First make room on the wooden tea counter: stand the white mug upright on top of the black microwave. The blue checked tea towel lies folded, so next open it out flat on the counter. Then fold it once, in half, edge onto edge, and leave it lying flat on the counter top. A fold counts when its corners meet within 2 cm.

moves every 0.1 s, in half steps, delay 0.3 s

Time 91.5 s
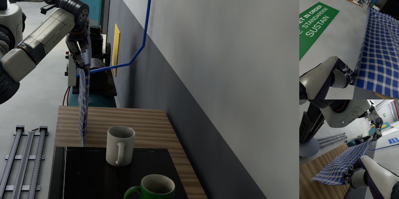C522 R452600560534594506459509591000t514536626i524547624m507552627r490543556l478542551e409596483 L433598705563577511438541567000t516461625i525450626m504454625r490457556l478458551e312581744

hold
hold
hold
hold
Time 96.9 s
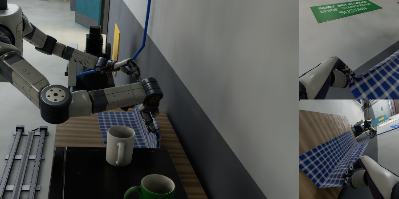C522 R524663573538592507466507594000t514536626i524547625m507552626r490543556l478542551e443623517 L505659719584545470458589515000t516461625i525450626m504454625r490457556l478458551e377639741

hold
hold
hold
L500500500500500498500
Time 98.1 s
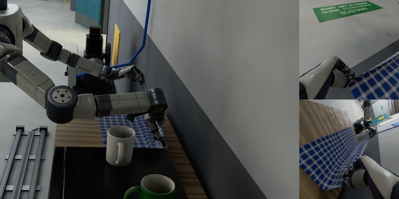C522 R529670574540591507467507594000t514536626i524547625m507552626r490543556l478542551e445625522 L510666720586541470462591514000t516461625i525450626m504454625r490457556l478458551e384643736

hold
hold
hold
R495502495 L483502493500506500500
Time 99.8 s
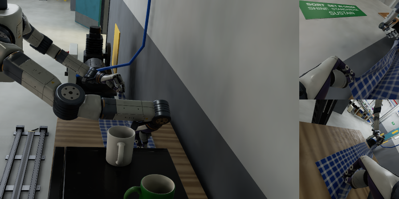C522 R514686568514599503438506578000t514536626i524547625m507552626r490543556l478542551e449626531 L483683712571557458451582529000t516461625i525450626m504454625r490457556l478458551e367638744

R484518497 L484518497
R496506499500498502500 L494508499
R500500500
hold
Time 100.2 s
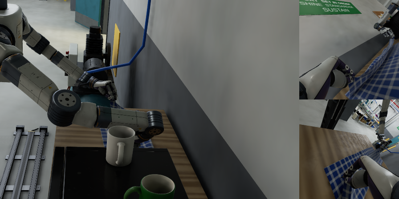C522 R505695566508600502431504572000t514536626i524547625m507552626r490543556l478542551e446631529 L474693710566563458447578534000t516461625i525450626m504454625r490457556l478458551e364638745

hold
L500498500
hold
hold
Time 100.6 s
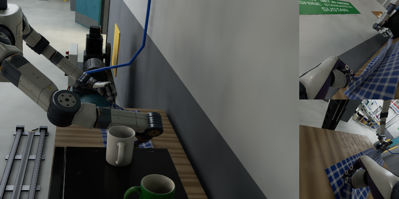C522 R504696566507600502430504572000t514536626i524547625m507552626r490543556l478542551e446631529 L473694710565564458447577534000t516461625i525450626m504454625r490457556l478458551e363638745

hold
R512488502500504498500 L511486504498498498500
R524474504501508496500 L523470506497498495500
R535458508503510492500e514476500 L537452509495496491500
R541450509504512491500 L541444511495496491500
R537446509502514490500 L537440511494496491500
R527444507503512492500 L527440509494496491500
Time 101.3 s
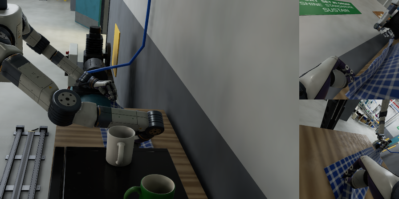C522 R506695566508600502432504573000t514536626i524547625m507552626r490543556l478542551e446630530 L475692710566563458447578533000t516461625i525450626m504454625r490457556l478458551e364638745

R517444505503510492500 L517442505496496489500
R512446502504510491500 L509444504495496491500e496484509
R506454501503508492500 L504454503495498493500
R504462501503506494500 L504462503497498493500
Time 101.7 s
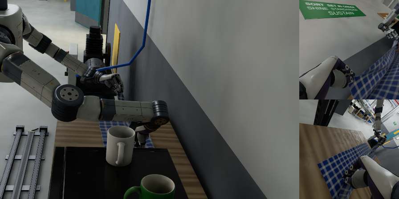C522 R514683568514599503439507579000t514536626i524547625m507552626r490543556l478542551e448625529 L483679712571556458452583528000t516461625i525450626m504454625r490457556l478458551e366637745

R502478502501504496500 L502478500
L502492500
hold
hold
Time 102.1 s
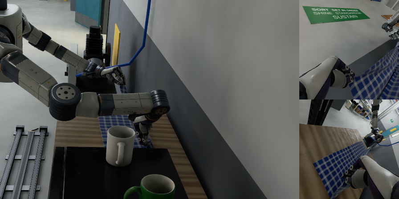C522 R516674568519598504443508582000t514536626i524547625m507552626r490543556l478542551e447623524 L485670713575551457455586525000t516461625i525450626m504454625r490457556l478458551e366634747

hold
hold
hold
hold
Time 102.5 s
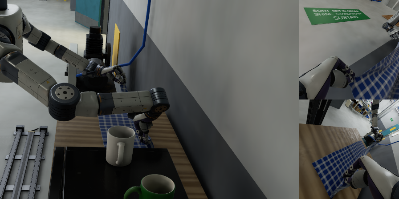C522 R516673569521598503445509583000t514536626i524547625m507552626r490543556l478542551e447623523 L485668713575550458456586525000t516461625i525450626m504454625r490457556l478458551e365634747

hold
hold
hold
hold
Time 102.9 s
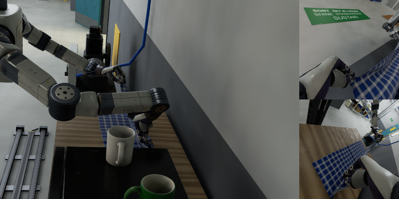C522 R516673569521598503445509583000t514536626i524547625m507552626r490543556l478542551e447623524 L485668713575550458456586525000t516461625i525450626m504454625r490457556l478458551e365634747

hold
hold
hold
hold
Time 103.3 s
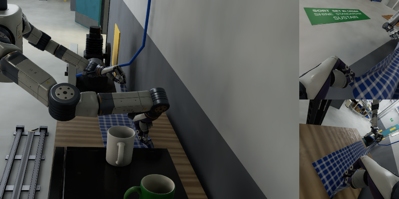C522 R516673569521598503445509583000t514536626i524547625m507552626r490543556l478542551e447623524 L485668713575550458456586525000t516461625i525450626m504454625r490457556l478458551e365634747

hold
R492520497499496504500 L488520498501502504500
R483542495499492508500 L479544494503502507500
R471562493496488509500 L467566490505504509500
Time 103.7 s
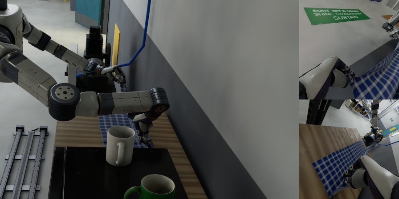C522 R516673569521598503445509583000t514536626i524547625m507552626r490543556l478542551e447623524 L485668713575550458456586525000t516461625i525450626m504454625r490457556l478458551e365634747

R465572492496486511500 L461576489506504511500
R459574489496482511500 L457578488506506513500
R457572488496482511500 L456576486508506514500
R465558490496484509500e495514507 L463560489506504511500
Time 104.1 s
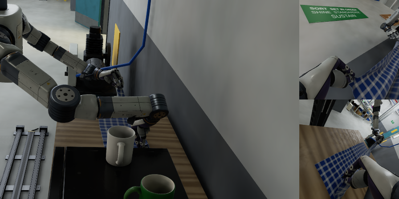C522 R513678568517598503441507581000t514536626i524547625m507552626r490543556l478542551e446625525 L482674712573553458454585527000t516461625i525450626m504454625r490457556l478458551e364635747

R473542493497488508500 L471546491506502509500
R486522498 L485524495503502507500
hold
R500500500
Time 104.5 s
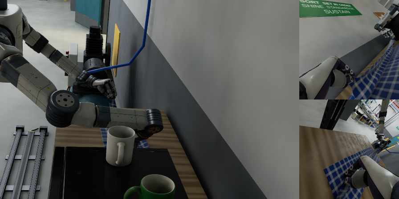C522 R504694566508600502431504572000t514536626i524547625m507552626r490543556l478542551e445630527 L472691709566562458448578533000t516461625i525450626m504454625r490457556l478458551e362637746

L500500500
hold
R500500500
hold
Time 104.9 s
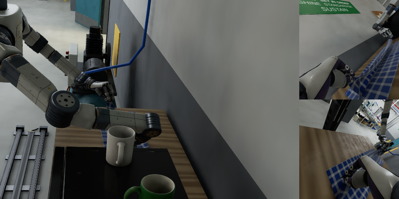C522 R502697566506600502429503570000t514536626i524547625m507552626r490543556l478542551e445631527 L470694709564564458446577534000t516461625i525450626m504454625r490457556l478458551e361637746

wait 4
R502498500 L502498500
R508488501500502498500 L511484504499498496500
R515476505501506496500 L521468506497498493500
R523462506501512494500 L535452510494496489500
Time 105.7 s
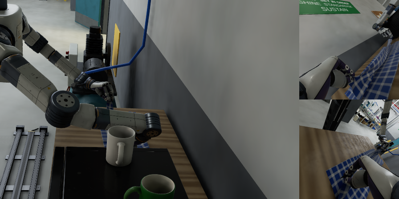C522 R502697565506600502429503570000t514536626i524547625m507552626r490543556l478542551e445631527 L470694709564564458446577534000t516461625i525450626m504454625r490457556l478458551e361637746

R527454507501514492500 L543442512494496487500
R528452505503514492500 L547442512494496487500
R526454505503512492500 L547444512494496489500
R523458506503508494500 L547450512494496491500
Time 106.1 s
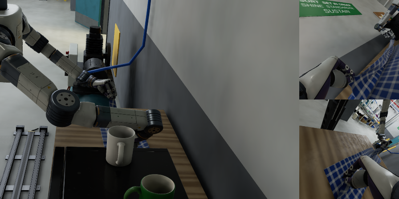C522 R505693566509600502432505573000t514536626i524547625m507552626r490543556l478542551e445630527 L474688710568561458448580532000t516461625i525450626m504454625r490457556l478458551e362637746

R523460508501506494500 L545454512495496493500
R519466507501506494500 L539462509497498493500
R513476504 L527472507499498496500
R506486501502502498500 L514484502
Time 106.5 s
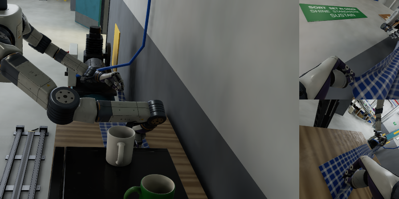C522 R511683567514599502439507579000t514536626i524547625m507552626r490543556l478542551e446626525 L484677712573553458454585527000t516461625i525450626m504454625r490457556l478458551e367637745

hold
L500500500
hold
hold
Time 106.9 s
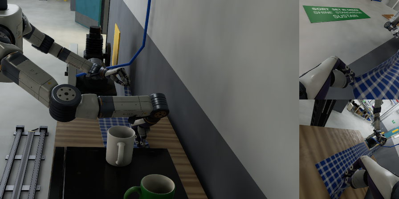C522 R514678568517599503441508580000t514536626i524547625m507552626r490543556l478542551e447624525 L490670714575550458456586525000t516461625i525450626m504454625r490457556l478458551e370637745

L500500500
hold
hold
hold
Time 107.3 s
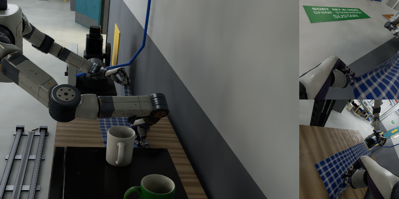C522 R514678568517599503441507581000t514536626i524547625m507552626r490543556l478542551e447625525 L490670714575550458456586525000t516461625i525450626m504454625r490457556l478458551e371637745

hold
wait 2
R494514499498498502500 L502522500
R489528496497496504500 L504546499502502502500
R483542495497494506500 L499564496503502507500
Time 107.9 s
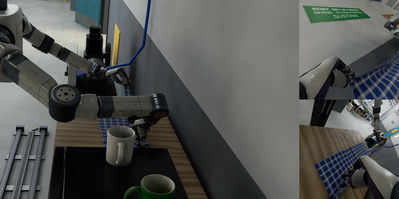C522 R514678568517599503441507581000t514536626i524547625m507552626r490543556l478542551e447625525 L490670713575550458456586525000t516461625i525450626m504454625r490457556l478458551e371637745

R481546493497492506500 L487566496503502509500
R473550491497490506500 L465566492505502509500
R469546490497490506500 L447560489506504509500
R467546490497488506500e494512499 L436552484506504511500
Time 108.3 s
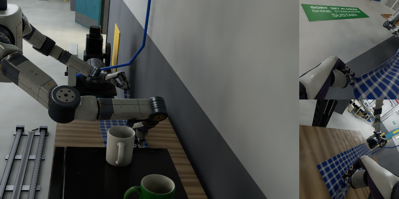C522 R512681568515599502440507579000t514536626i524547625m507552626r490543556l478542551e447626526 L491676713575551457456586526000t516461625i525450626m504454625r490457556l478458551e373639742

R469544490497486506500 L436548484506504513500
R475538493499488506500 L445538488506504511500
R480528496499490506500 L461528493505504509500
R490516498 L479516494503504505500
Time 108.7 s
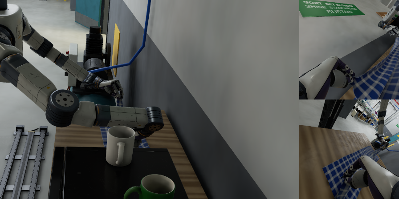C522 R506691566511599501434506575000t514536626i524547625m507552626r490543556l478542551e445630526 L483689712570557458451582530000t516461625i525450626m504454625r490457556l478458551e368641742

hold
hold
hold
hold
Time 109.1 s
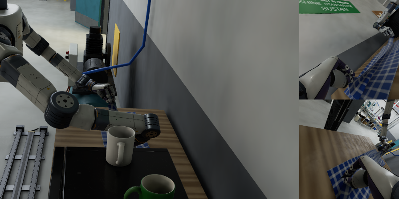C522 R501698565507600501428504569000t514536626i524547625m507552626r490543556l478542551e444632527 L472697709565564459446577534000t516461625i525450626m504454625r490457556l478458551e363640744

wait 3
R502496500 L502496500
R510486502500504498500 L511482504498498498500
R517472505501508496500 L525462507497498495500
R527456507503512494500 L541442511495496493500
R533446508503514494500 L552428513495496491500
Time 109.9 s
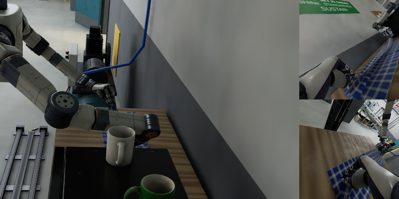C522 R501698565507600501428504569000t514536626i524547625m507552626r490543556l478542551e444632527 L472697709565564458446577535000t516461625i525450626m504454625r490457556l478458551e363640744

R537444509503514492500 L558426514495494493500
R537446511504514491500 L565428514495494495500
R535450510504512491500 L569430514496492497500e540480505
R535454508504512491500 L574436515500492498500
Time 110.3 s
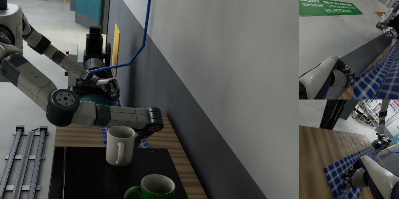C522 R507690566510599502433506574000t514536626i524547625m507552626r490543556l478542551e446629526 L480686711568560458449580531000t516461625i525450626m504454625r490457556l478458551e366638745

R531464508504510491500 L581450514502492502500
R527472507504510491500 L587468513503494505500
R521486506503508492500 L577494510505496509500
R514498502503506494500 L559520509505496509500
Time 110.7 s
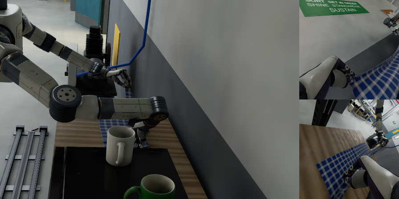C522 R514680568517599503441508580000t514536626i524547625m507552626r490543556l478542551e447625527 L494672714572557460449582527000t516461625i525450626m504454625r490457556l478458551e374634745

R506506501 L534536504505498507500
R502508500 L514538502503498505500
R500506502 L502526500
L498512500502498502500
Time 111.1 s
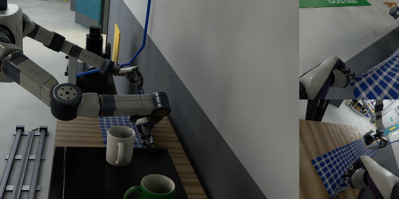C522 R519676569522598504446509583000t514536626i524547625m507552626r490543556l478542551e448624527 L508669716570561464445579528000t516461625i525450626m504454625r490457556l478458551e387632741

hold
hold
hold
hold
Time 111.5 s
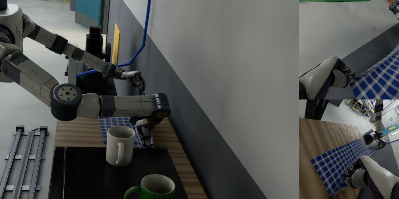C522 R519677570523597504446509584000t514536626i524547625m507552626r490543556l478542551e448624527 L511676716569564466442577528000t516460625i525450626m504454625r490457556l478458551e390634739

L500500502
hold
hold
hold
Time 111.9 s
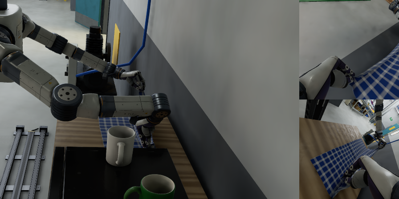C522 R519678570523597504446509584000t514536626i524547625m507552626r490543556l478542551e448624527 L511675716568564466442576528000t516460625i525450626m504454625r490457556l478458551e390634739

hold
hold
hold
R494500497500498502500 L478500496498502498500
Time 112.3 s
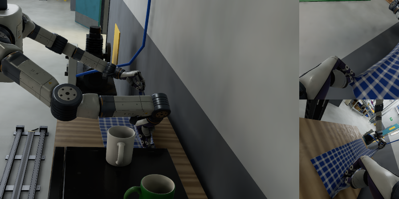C522 R519677570523597504446509584000t514536626i524547625m507552626r490543556l478542551e448624527 L511676716568564466442576528000t516460625i525450626m504454625r490457556l478458551e390634739

R491498496499496504500 L455500492497504493500
R487496496497496506500 L432500492495504491500
R482494497497496506500e499492492 L421498488496504489500
R483496495497496504500 L415500487495504491500
R483498493499496504500 L415504485495506493500
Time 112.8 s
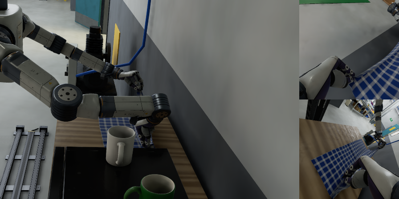C522 R518678569521598504445508583000t514536626i524547625m507552626r490543556l478542551e448624527 L507676715569563465444578528000t516461625i525450626m504454625r490457556l478458551e386635741

R479510494499494506500 L420514484497508495500
R471526493499492508500 L424526484500508500500
R463548489496488509500 L431542486502508502500
R458562486496484509500 L439554487503508507500
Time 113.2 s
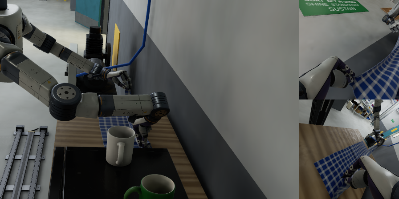C522 R515677568518598503442508581000t514536626i524547625m507552626r490543556l478542551e447624525 L490675713572558461449582527000t516461625i525450626m504454625r490457556l478458551e371636745

R457570488496484509500 L450562487505506509500
R461568491497484508500 L459560489505504509500
R471558493497486508500 L469552490505502507500
R479542494497490506500 L477538494503502507500
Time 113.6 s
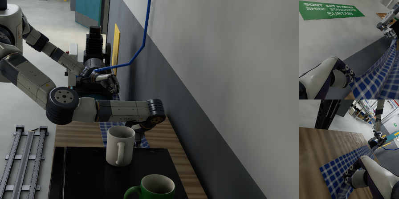C522 R507685566512599503435506576000t514536626i524547625m507552626r490543556l478542551e445627524 L476683710569559458450581531000t516461625i525450626m504454625r490457556l478458551e362635747

R488522498498494502500 L486522498
hold
hold
hold
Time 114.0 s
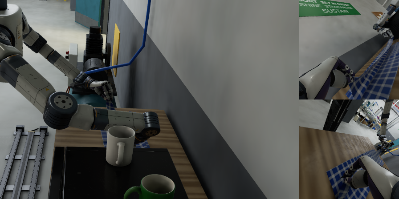C522 R501697565507600502428504570000t514536626i524547625m507552626r490543556l478542551e444632525 L469694709565564459446577534000t516461625i525450626m504454625r490457556l478458551e359637746

hold
hold
hold
hold
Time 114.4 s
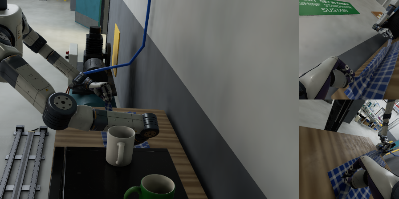C522 R500698565507600501427504569000t514536626i524547624m507552626r490543556l478542551e443632525 L468695709565564458446577534000t516461625i525450626m504454625r490457556l478458551e359637746

hold
R494514497500498502500 L490514498502500502500
R487526496500494502500 L481528495504500503500
R483534495500492502500 L475538492503500505500
R483532495500494502500 L477536492503500505500
R485532495499494504500 L481534495503500507500
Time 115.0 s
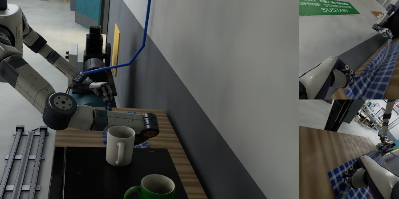C522 R500698565507600501427504569000t514536626i524547624m507552626r490543556l478542551e443632525 L468695709564564458446577534000t516461625i525450626m504454625r490457556l478458551e359637746

R487532496499494504500 L485532495505500507500
R490528498 L491528496505500507500
R492526499500496502500 L492524497503500505500
R494516499 L494514499
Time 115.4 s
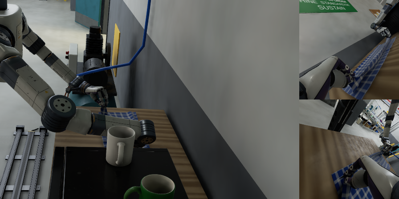C522 R496704564505600501424503565000t514536626i524547624m507552626r490543556l478542551e442635526 L463702707562567460444574536000t516460625i525450626m504454625r490457556l478458551e357639745

hold
hold
hold
hold
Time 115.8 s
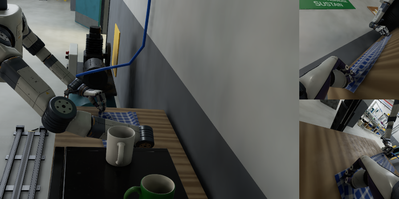C522 R494710563503600501422502562000t514536626i524547624m507552626r490543556l478542551e442637528 L461708707560571462441571538000t516460625i525450626m504454625r490457556l478458551e357640744

L518484503500498500500
R500502500 L535468506498496498500
R498504500498500502500 L553452511497496495500
R498506500 L563446511495494493500
L575448513497492495500e540492501
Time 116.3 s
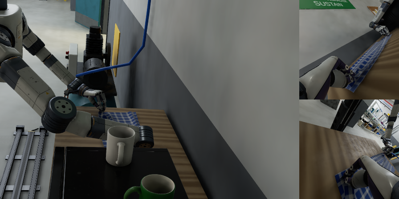C522 R494710563503600501422502562000t514536626i524547624m507552626r490543556l478542551e442637528 L461708707560571462441571538000t516460625i525450626m504454625r490457556l478458551e358640744

L579458510498492498500
L571478511502492500500
L557500508502494502500
L532526506503496507500
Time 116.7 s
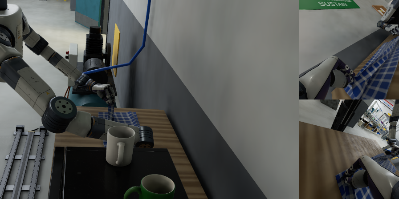C522 R494711563502600500422502562000t514536626i524547624m507552626r490543556l478542551e442637529 L474697709564567463442574534000t516460625i525450626m504454625r490457556l478458551e363639744

L509542504503498507500
L482546501503502505500
L460542497502504502500
L446534492502506500500
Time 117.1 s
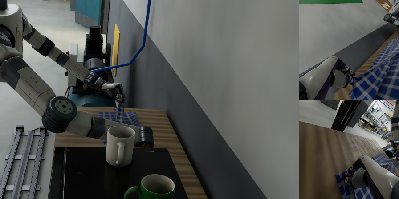C522 R494711563502600500422502562000t514536626i524547624m507552626r490543556l478542551e442637529 L486695711564568466439573532000t516460625i525450626m504454625r490457556l478458551e372640742

L441526491500508500500
L443518490
L447512491500504500500
L449510489500504500500
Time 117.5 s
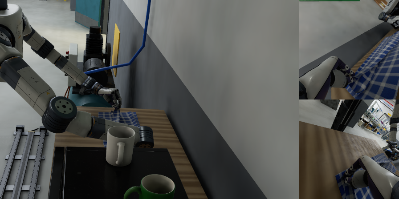C522 R494711563502600500422502562000t514536626i524547624m507551626r490543556l478542551e442637529 L480704710562571466438571535000t516460625i525450626m504454625r490457556l478458551e370642741

L451508491500504500500
L455506492500504500500
L461504493500504500500
L474504495
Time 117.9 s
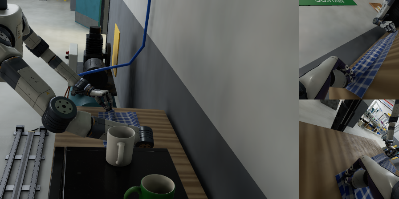C522 R494711563502600500422502562000t514536626i524547624m507551626r490543556l478542551e442637529 L469707708561571464439570537000t516460625i525450626m504454625r490457556l478458551e363641743

hold
hold
hold
hold
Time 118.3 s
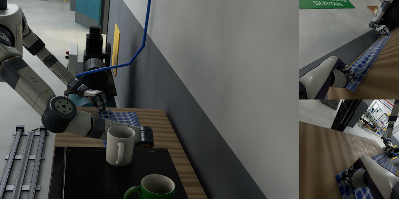C522 R494711563502600500422502562000t514536626i524547624m507552626r490543556l478542551e442637529 L461708707560571463440571538000t516460625i525450626m504454625r490457556l478458551e358640744

hold
R494502499 L500502500
R489504496 L502504500
Re496496487
R496500497
